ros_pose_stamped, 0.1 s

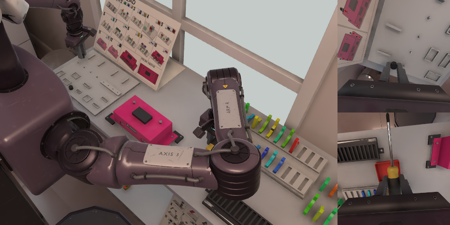R 456 -298 151, 0 0 -100, -1 100 0, 30. L 494 485 40, 0 0 -100, -95 -31 0, 17. Base. Camera -76 -599 1038, 46 44 -77, 69 -73 0
right_pose: {position: {x: 0.4559, y: -0.2978, z: 0.1514}, orientation: {x: -0.003, y: 1.000, z: -0.001, w: 0.002}}
right_gripper: {position: 0.0299}
left_pose: {position: {x: 0.4943, y: 0.4854, z: 0.0396}, orientation: {x: -0.808, y: 0.589, z: -0.001, w: 0.001}}
left_gripper: {position: 0.0168}
base: {forward: 0.0000, left: 0.0000, turn_left: 0.000}

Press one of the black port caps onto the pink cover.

right_pose: {position: {x: 0.4552, y: -0.2979, z: 0.1520}, orientation: {x: -0.003, y: 1.000, z: -0.001, w: 0.002}}
right_gripper: {position: 0.0000}
left_pose: {position: {x: 0.4879, y: 0.4444, z: 0.0590}, orientation: {x: -0.808, y: 0.589, z: 0.000, w: 0.000}}
left_gripper: {position: 0.0000}
